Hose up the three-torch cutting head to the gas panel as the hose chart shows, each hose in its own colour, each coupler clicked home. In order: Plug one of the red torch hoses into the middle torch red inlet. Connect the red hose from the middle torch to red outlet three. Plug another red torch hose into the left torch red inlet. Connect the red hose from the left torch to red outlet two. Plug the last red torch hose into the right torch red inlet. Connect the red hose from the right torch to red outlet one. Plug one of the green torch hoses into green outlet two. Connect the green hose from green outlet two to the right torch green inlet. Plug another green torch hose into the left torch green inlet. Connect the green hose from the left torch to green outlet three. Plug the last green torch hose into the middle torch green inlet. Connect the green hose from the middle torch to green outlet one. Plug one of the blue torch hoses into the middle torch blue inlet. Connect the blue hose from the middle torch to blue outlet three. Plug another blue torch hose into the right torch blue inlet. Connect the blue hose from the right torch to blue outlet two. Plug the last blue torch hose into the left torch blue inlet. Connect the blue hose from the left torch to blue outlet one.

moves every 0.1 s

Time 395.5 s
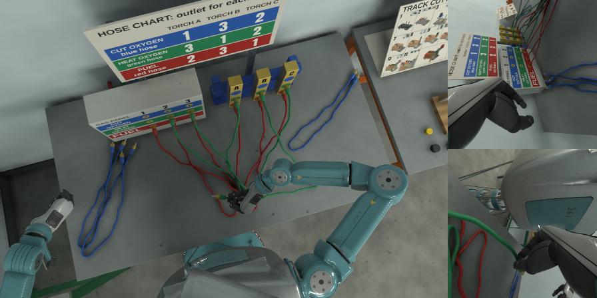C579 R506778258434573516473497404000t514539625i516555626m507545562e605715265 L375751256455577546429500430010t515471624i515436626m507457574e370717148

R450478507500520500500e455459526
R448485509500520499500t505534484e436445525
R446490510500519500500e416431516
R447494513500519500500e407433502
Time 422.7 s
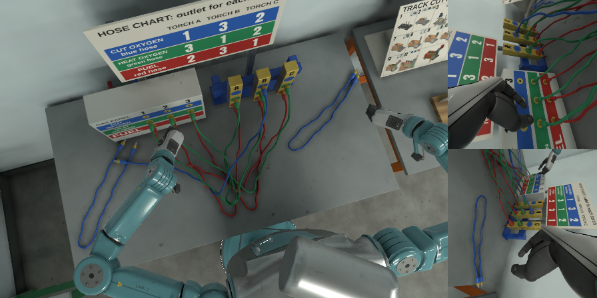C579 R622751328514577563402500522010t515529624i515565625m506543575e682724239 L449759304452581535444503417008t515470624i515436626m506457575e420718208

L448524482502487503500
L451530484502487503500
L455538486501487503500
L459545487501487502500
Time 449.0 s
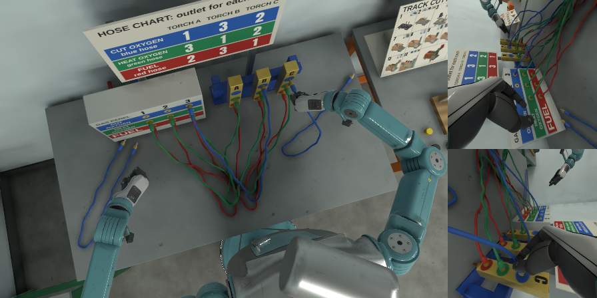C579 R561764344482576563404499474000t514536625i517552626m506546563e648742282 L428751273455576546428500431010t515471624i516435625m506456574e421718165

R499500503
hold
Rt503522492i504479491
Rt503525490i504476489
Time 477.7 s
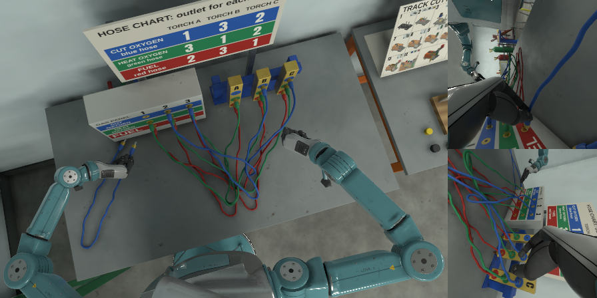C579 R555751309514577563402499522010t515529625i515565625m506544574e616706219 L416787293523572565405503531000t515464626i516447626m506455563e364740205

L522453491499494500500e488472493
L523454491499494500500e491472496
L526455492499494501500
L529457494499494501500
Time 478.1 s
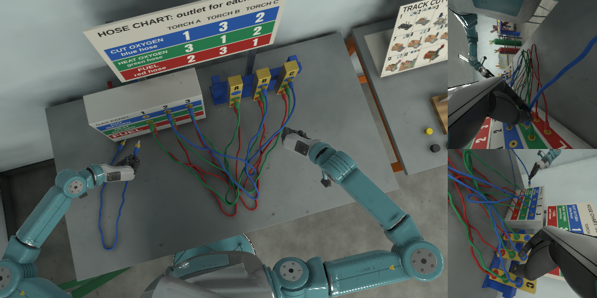C579 R555751309514577563402500522010t515529625i515565625m506544574e616706219 L426768289516573566402502522000t515464626i516447626m506455563e360728203

L533459496499494500500
L537462497499493500500
L543474501499493500500e514472524
L548486505499494500500
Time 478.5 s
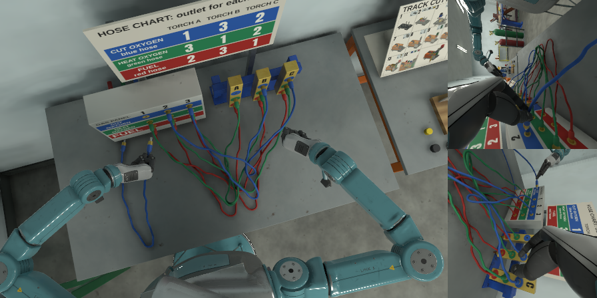C579 R555751309514577563402500522010t515529625i515565625m506544574e616706219 L442754289509574567401501512000t515464626i516447626m506455563e363717210

L551495508499494500500
L550498510499493500500
L548499511499493500500
L546498512499494500500
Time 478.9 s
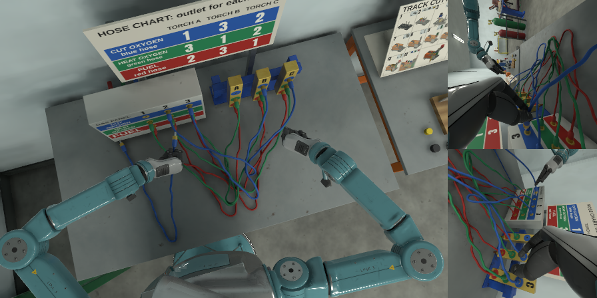C579 R555751309514577563402500522010t515529625i515565625m506544574e616707219 L462754294503575566400501503000t515464626i516447626m506455563e375710224

L531498508499496500500
L513499503
hold
hold
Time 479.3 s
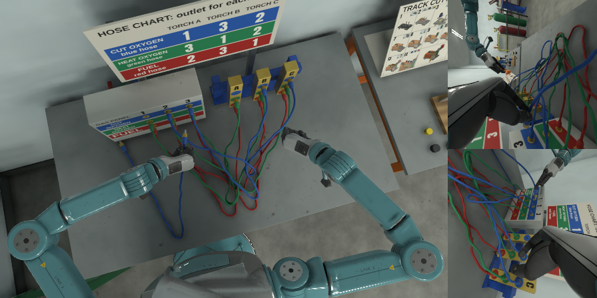C579 R555751309514577563402500522010t515529625i515565625m506544574e616707219 L468753295501575566400501501000t515464626i516447626m506455563e382710230

hold
hold
B500495500
L499500500500499500500 B500484500
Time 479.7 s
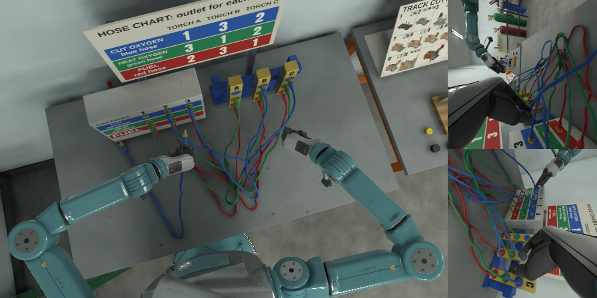C579 R555751309514577563402500522010t515529625i515565625m506544574e616707220 L469753295501575566400501501000t515464626i516447626m506455563e382710230

B500470499
B500457499
B500447499
B500442499
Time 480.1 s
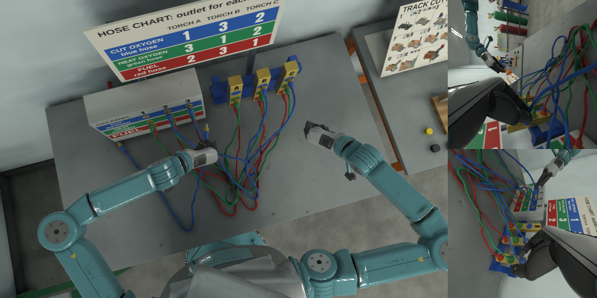C579 R576751315514577563403500522010t515529625i515565625m506544574e633707224 L489753301501575566400501500000t515464626i516447626m506455563e399710235

B500441499
B501444499
L500500500 B501450499
B500459499
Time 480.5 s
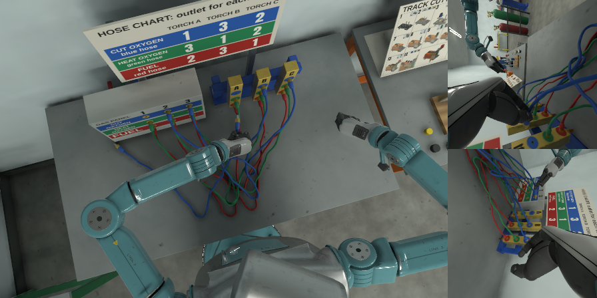C579 R599752322514577563403499522010t515529625i515565625m506544574e657707231 L513753308501575566400500501000t515464626i516447626m506455563e423710242

B500472500
B500486500
hold
hold
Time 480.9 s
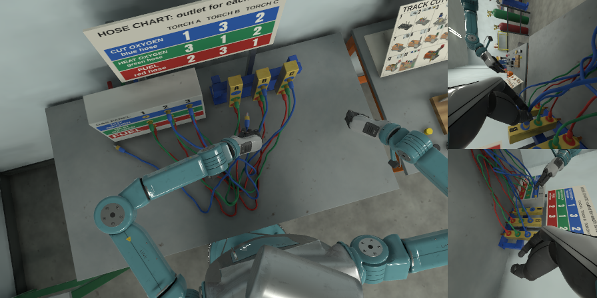C579 R604751323514577563403499522010t515529625i515565625m506544574e665707233 L517753310501575566400501500000t515464626i516447626m506455563e431710245

hold
hold
hold
hold
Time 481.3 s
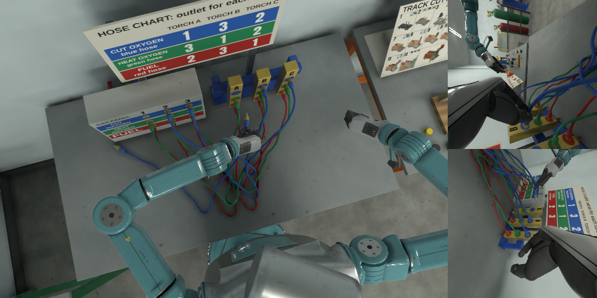C579 R604751323514577563403499523010t515529625i515565625m506544574e665707233 L517753309501575566400501501000t515464626i516447626m506455563e431710245

L501500500
L507500502500499500500
L512499504500498500500
L508496507499497500500
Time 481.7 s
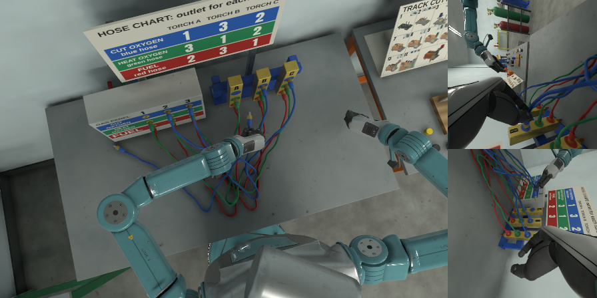C579 R604751323514577563403500523010t515529625i515565625m506544574e665707233 L520753311500575566400501499000t515464626i516447626m506455563e433710246

L501496510499495500500
L496507517498491500500
L494520523497488500500
L494523526496487500500
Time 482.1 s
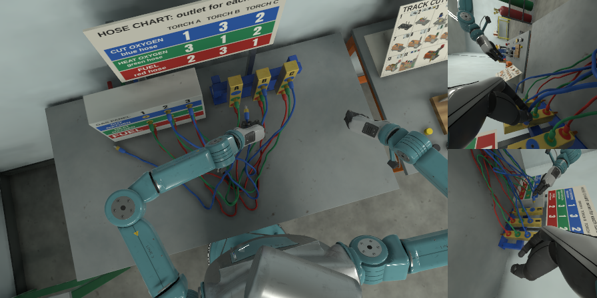C579 R604751323514577563403500523010t515529625i515565625m506544574e665707233 L518758318491578562401500485000t515464626i516447626m506455563e437712249

L494519525497487500500
L495514521498490499500
L496511515499494499500
L497507510500497500500
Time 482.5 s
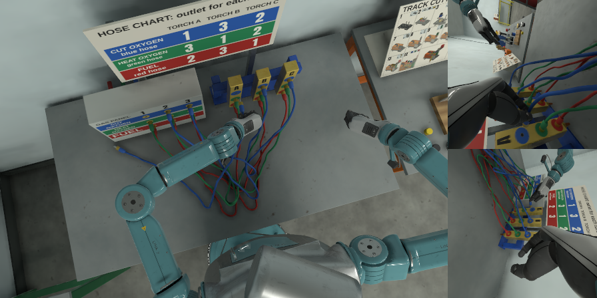C579 R604751323514577563403500523010t515529625i515565625m506544574e665707233 L516763326484580558404500473000t515464626i516447626m506455563e442716252

L498505506
L499502503
hold
hold
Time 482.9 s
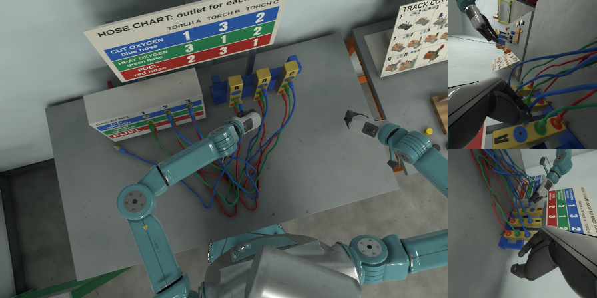C579 R604751323514577563403500523010t515529625i515565625m506544574e665707233 L516764327483580558404500472000t515464626i516447626m506455563e443717252

L500499500
hold
L499497502
L496493504
L495491505
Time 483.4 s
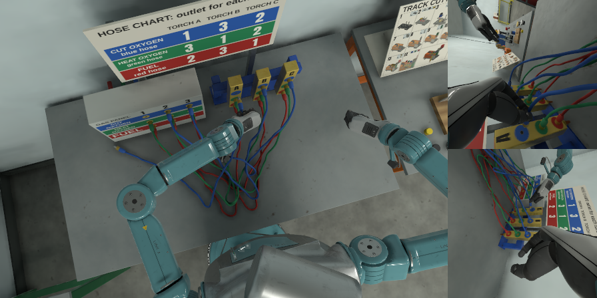C579 R604751323514577563403500523010t515529625i515565625m506544574e665707233 L515763328483579558404500473000t515464626i516447626m506455563e442716252

L496493506
L497497506
L498499506
L498500506e504496502
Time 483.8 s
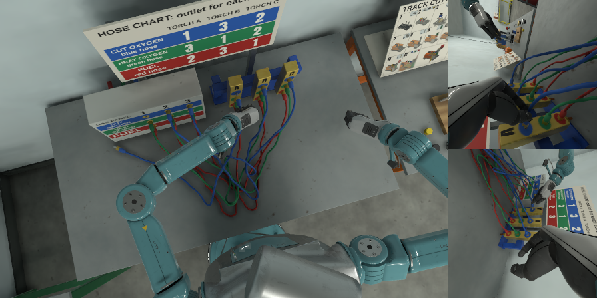C579 R604751323514577563403500523010t515529625i515565625m506544574e665707233 L513761331483579558404500472000t515464626i516447626m506455563e443715252

L499500505
L498499505
hold
hold
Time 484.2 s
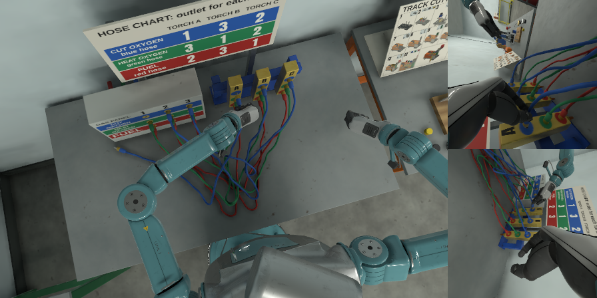C579 R604751322514577563403499523010t515529625i515565625m506544574e665706233 L513761331484580558404500473000t515464626i516447626m506455563e444714253

hold
L499500499
L500500495
L500500496
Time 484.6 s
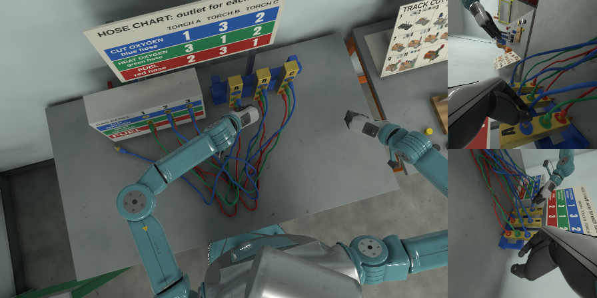C579 R604751323514577563403499523010t515529625i515565625m506544574e665706233 L513761331483579558404500473000t515464626i516447626m506455563e443714252

hold
hold
hold
hold
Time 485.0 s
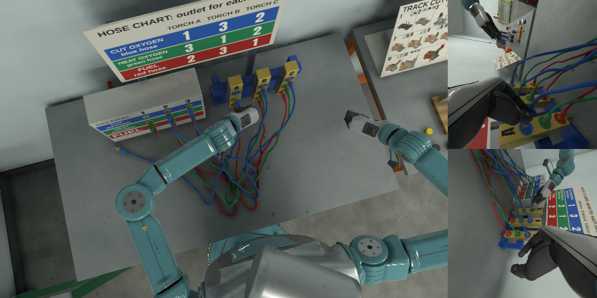C579 R604751323514577563403500523010t515529625i515565625m506544574e665706233 L513761330483579558404500473000t515464626i516447626m506455563e443714252

L500503499
L499505499
L499504501
L499501504
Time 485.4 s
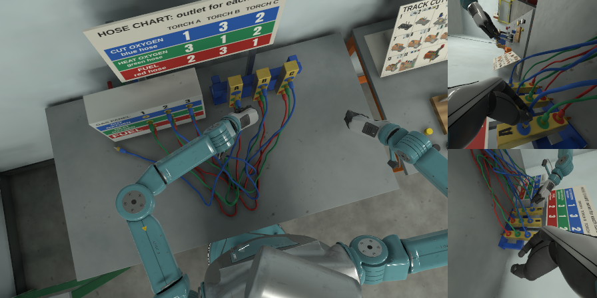C579 R604751323514577563403500523010t515529625i515565625m506544574e665706233 L513762330483579558404500472000t515464626i516447626m506455563e442715252

L499500505
L499500505
hold
L499500502
